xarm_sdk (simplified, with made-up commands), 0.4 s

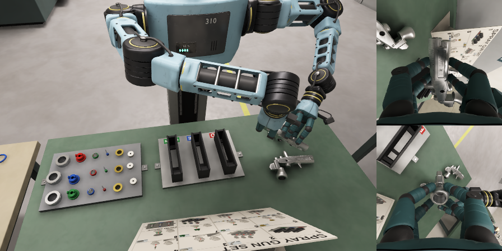R 405 175 226, -34 33 -88, -62 62 48, 13, tips 19 -14 131, 19 15 131, -19 20 131, -19 -19 131. L 419 260 150, 62 -61 -50, 52 -16 84, 28, tips 19 22 130, 19 -22 131, -19 -22 131, -19 22 131. Base. Camera 783 -140 715, -63 11 -77, 16 99 1
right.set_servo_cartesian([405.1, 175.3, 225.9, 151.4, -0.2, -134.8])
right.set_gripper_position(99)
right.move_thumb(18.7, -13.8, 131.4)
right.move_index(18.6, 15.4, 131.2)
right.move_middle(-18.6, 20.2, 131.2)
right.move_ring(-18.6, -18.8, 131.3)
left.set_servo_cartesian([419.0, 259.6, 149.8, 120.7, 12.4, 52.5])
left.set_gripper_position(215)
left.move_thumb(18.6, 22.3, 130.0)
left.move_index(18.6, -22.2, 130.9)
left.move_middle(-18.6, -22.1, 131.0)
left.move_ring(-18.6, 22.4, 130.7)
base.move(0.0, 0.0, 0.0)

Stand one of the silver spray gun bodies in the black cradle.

right.set_servo_cartesian([404.9, 175.4, 226.0, 151.4, -0.2, -134.8])
right.set_gripper_position(0)
right.move_thumb(18.6, -14.6, 130.7)
right.move_index(18.6, 6.3, 131.2)
right.move_middle(-18.6, 19.1, 131.3)
right.move_ring(-18.6, -19.3, 131.2)
left.set_servo_cartesian([418.8, 259.6, 149.7, 120.6, 12.5, 52.5])
left.set_gripper_position(114)
left.move_thumb(18.6, 18.9, 129.0)
left.move_index(18.6, -16.2, 128.9)
left.move_middle(-18.6, -15.7, 129.1)
left.move_ring(-18.6, 16.5, 128.7)
base.move(-0.1, -0.1, 0.0)
